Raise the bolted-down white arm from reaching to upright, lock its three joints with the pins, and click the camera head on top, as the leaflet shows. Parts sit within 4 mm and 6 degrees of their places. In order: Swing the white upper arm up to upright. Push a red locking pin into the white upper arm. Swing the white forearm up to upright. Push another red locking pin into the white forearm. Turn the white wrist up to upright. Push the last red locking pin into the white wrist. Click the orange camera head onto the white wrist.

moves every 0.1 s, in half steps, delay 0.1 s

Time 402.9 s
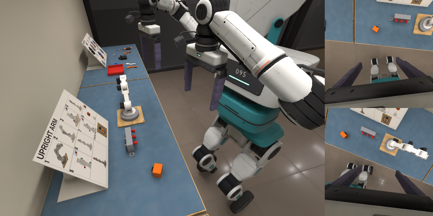C538 R488573435500600500451500587128e525524498 L535578365500600499452501588128e575543312

hold
B496500494
B486500479
B474501462
R504498507 B466502450
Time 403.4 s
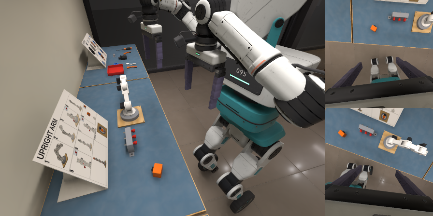C538 R492573442501600501455500589128e530524502 L536578370500600499456501590128e574544314

L503498505 B464502447
B468501453
B477500467
R499500498 B490500485
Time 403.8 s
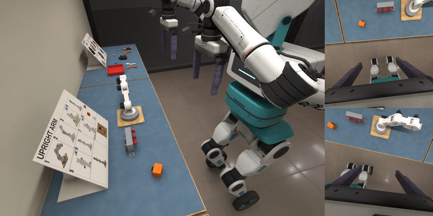C538 R512573467500600500469500595128e558524520 L545578389500600499470501595128e573543328

R497500495 L497502495
R495502495
hold
hold
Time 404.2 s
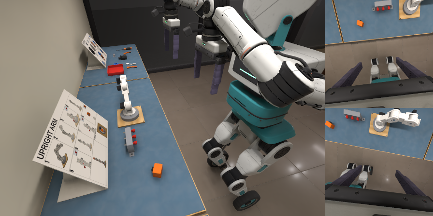C538 R513573468500600500470500596128e563524523 L545578390500600499471501596128e573543330

hold
hold
R499502496496510499486 L506500487e511494484
R500504492492522498472 L517500471e526480466
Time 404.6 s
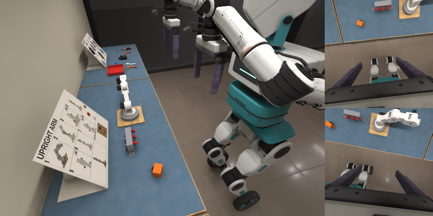C538 R513573469500600500471500596128e563524522 L545578390500600499472501596128e573543330

R502504484487540494500 L528498448e549470443
R505506476481556493460 L539498430e568464430
R503508474480564490477 L544498419e582466426
R501506473479566486484 L545498415e591468430
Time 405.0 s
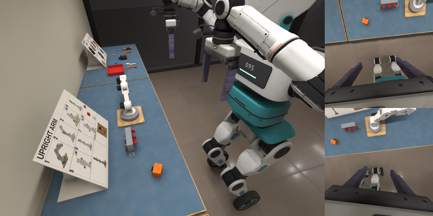C538 R514575464503599486513514598086e564525525 L554578375499600499472501596128e588536314

R501504473480566484500 L543500415e590478439
R501500473480566482486 L539500422e576496447
R501498473479564477500 L531500442e554502464
R499498473480564476494 L519500464e538496482
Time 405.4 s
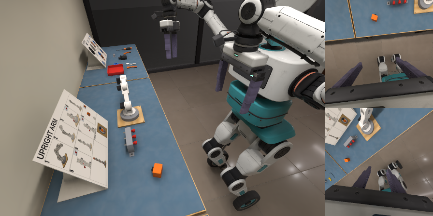C538 R515575458506595468561521576058e566527528 L563578358499600499472500596128e606534302

R498498477481562474500 L507500483e521494493
R500496479482554474500
R501496484487540480500
R499498489491526487500 L500500500
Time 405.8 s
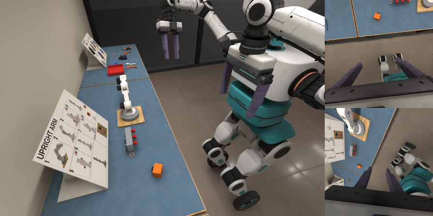C538 R515574453507589454589514542052e568528530 L563578356500600499472501596128e608533301

R500498494495512495500
hold
R500500500
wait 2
R499500498498504499500
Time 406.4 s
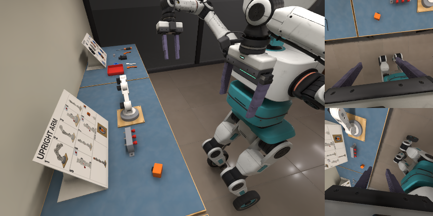C538 R515574452507587452592513537052e568528531 L564578356500600499472501596128e608533301

R497496489491510495500
R495490480479520488500
R491484473469530479500
R487474465458540471500e509528526
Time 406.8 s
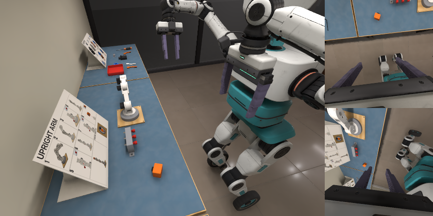C538 R514573449507581442596510525052e568532534 L564578356500600499472501596128e608533301

R480462461448548462500e514536531
R469450464442556450500e511550534
R451440476433560437500e510560536
R433432493424562424500e512568537
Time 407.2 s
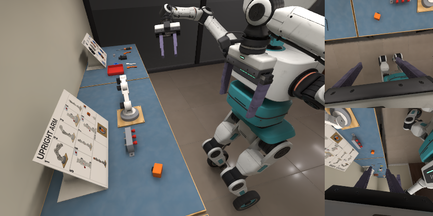C538 R508563441500549413597478487052e571542541 L564578356500600499472501596128e608533301

R416434516419562412500e511576534
R402448538412560400500e513588533
R391472560407556388500e511592526
R384508579404548379500e511596520
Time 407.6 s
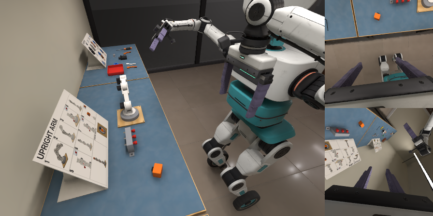C538 R492551444476503403555418484052e573555546 L564578356500600499472501596128e608533301

R384552585401540374500
R396596580399534373500e507596504
R416636561401528372500e507598498
R443664533405520375500
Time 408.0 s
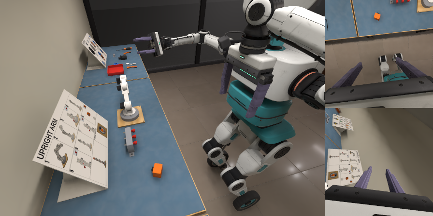C538 R464565463432482429459429557052e575580549 L563578356500600499472501596128e608533301

R468674510413518383500
R488666492428516396500
R506650481441514408500
R521634469452510420500
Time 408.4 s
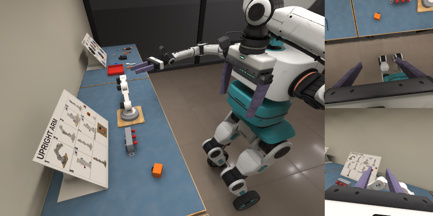C538 R458602465418510443446522581052e575598545 L564578356500600499472501596128e608533301

R532614459460506430500e495538482
R535590456467504441500
R534568462476502452500
R529548471485500466500
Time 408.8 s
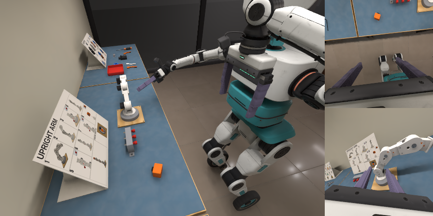C538 R465626456427533440473567570052e575606541 L564578356500600499472501596128e608533301

R518528480491500481500
R509510492
hold
R499500502500500500500
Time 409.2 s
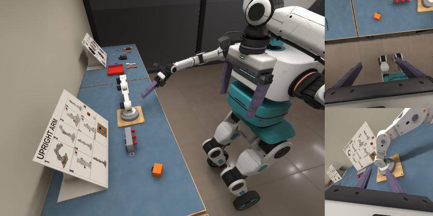C538 R468631452432539438483574565052e575607540 L563578356500600499472501596128e608533301

hold
hold
hold
R490500497
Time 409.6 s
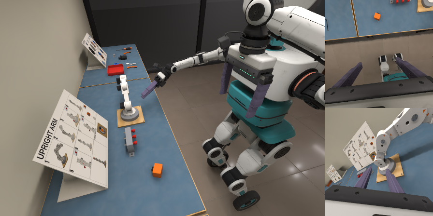C538 R468631453432539438483574565052e575607540 L564578356500600499472501596128e608533301

R480500496
R467502493
R455502489
R449500488
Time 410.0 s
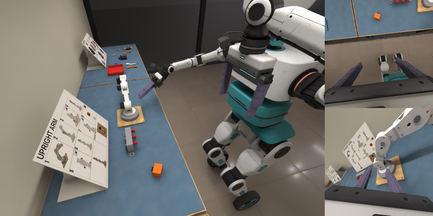C538 R462631451432539438483574565052e571609537 L564578356500600499472501596128e608533301

R447500489
R447500489
R451500488
R463500490
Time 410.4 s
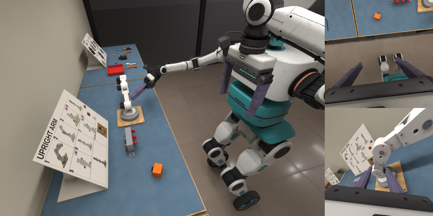C538 R451631448432539438483574565052e563613529 L563578356500600499472501596128e608533301

R477500493
hold
hold
R500498500500500500460
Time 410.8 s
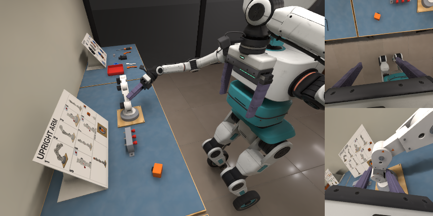C538 R446631447432539438483574565052e558614525 L564578356500600499472501596128e608533301

R500498500500500500460
R500500500500500500460
hold
R499502502500500500463
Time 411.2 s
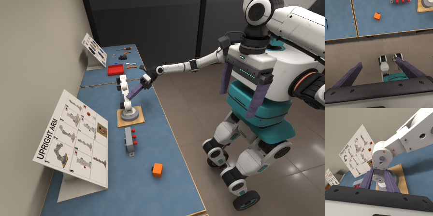C538 R446631447432539438482574565038e558614525 L564578356500600499472501596128e608533301

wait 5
R500500500506500502500
R501500498512500501500
R501496496524500505500
R502494492535500508500
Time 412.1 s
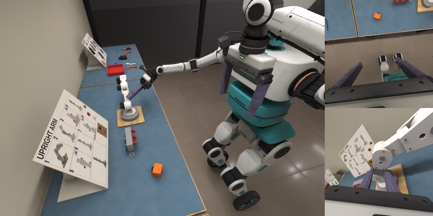C538 R447631447432540439482572567038e557614525 L563578357500600499472501596128e608533301

R503494490537500510500
R503496488537500510500
R503496488538498511500
R504498487538498511500
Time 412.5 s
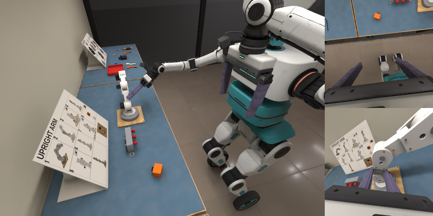C538 R447629445429548449479555581038e555612523 L563578356500600499472501596128e608533301

R504498487537498509500
R504498487537498509500
R504500487537498509500
R504500487537498509500
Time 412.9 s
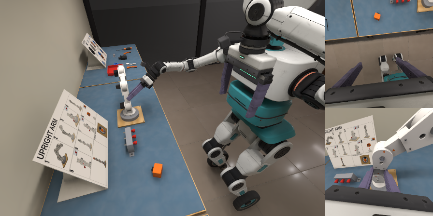C538 R448628443425555463477530592038e550612518 L563578356500600499472501596128e608533301

R504502487537498509500
R505502489533498507500
R502502492526498505500
R502502494518498503500
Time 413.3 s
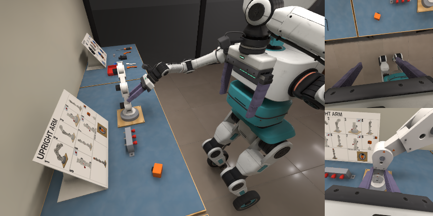C538 R448627440421557477475506597038e546611513 L563578356500600499472501596128e608533301

R501502496512498501500
hold
hold
R500502500506498502516
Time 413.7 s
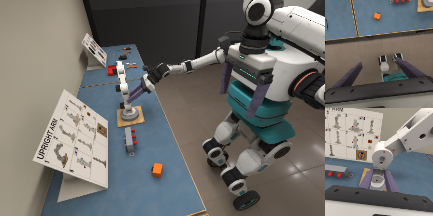C538 R448627439420557480475499597038e545611511 L564578356500600499472501596128e608533301

hold
hold
hold
R500500500
hold
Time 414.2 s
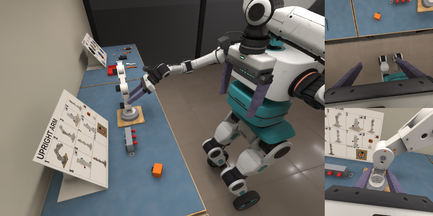C538 R448628439420557481475497597054e545611511 L564578356500600499472501596128e608533301

R502498501
R512500503
R526500505
R544502506500500500503
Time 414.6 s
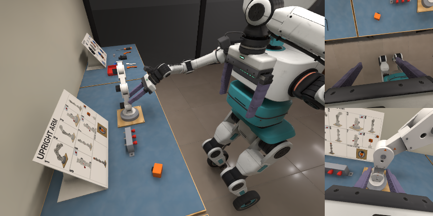C538 R450628440420557481474496597054e545611512 L563578356500600499472501596128e608533301

R556506501500500500493
R552516479498500499500e511510505
R540526455499500498488
R529536434
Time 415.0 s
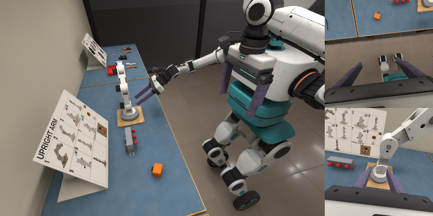C538 R461630437420557481474497597057e549613515 L564578356500600499472501596128e608533301

R523540419498500499481
R518544414
R517546411498500499496
R515544411e494526426
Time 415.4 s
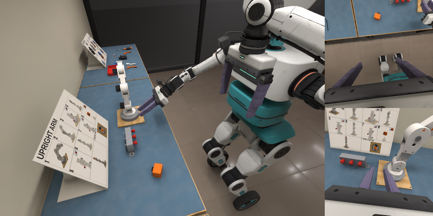C538 R467641417421557480475499597032e547623498 L563578356500600499472501596128e608533301

R514542415e495518430
R506534427
R496526443
R488516463
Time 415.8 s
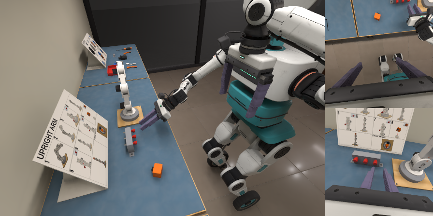C538 R468649401421558480475499597032e546626484 L564578356500600499472501596128e608533301

R486506484498500499500
R491502493
R496500499
hold
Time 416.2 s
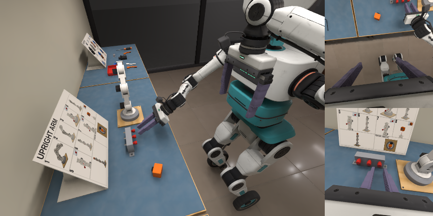C538 R466650398421558480475499597032e546626481 L564578356500600499472501596128e608533301

hold
hold
R494500500
R484502498
R475502493
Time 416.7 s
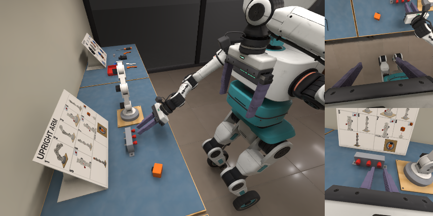C538 R465650398421558480475499597032e546625481 L564578356500600499472501596128e608533301

R471502492
R477502493
R487500496
R494498498
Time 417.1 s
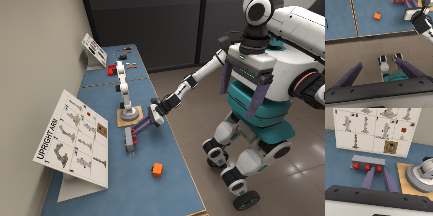C538 R460650397421558480475499597032e544624478 L563578356500600499472501596128e608533301

R498500499
hold
R500500500500500500468
hold
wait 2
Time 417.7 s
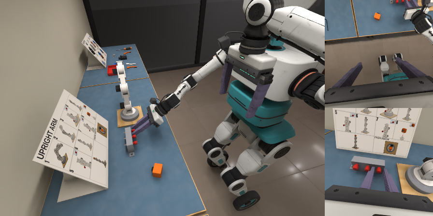C538 R459650396421558480475500597028e544624478 L564578356500600499472501596128e608533301

hold
hold
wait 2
R510500503
R523500507
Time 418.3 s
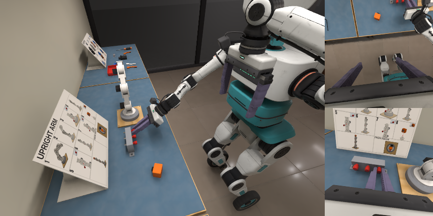C538 R459650396421558480475500597016e544624478 L564578356500600499472501596128e608533301

R540500512
R554500515e514512531
R558500523
R553498532
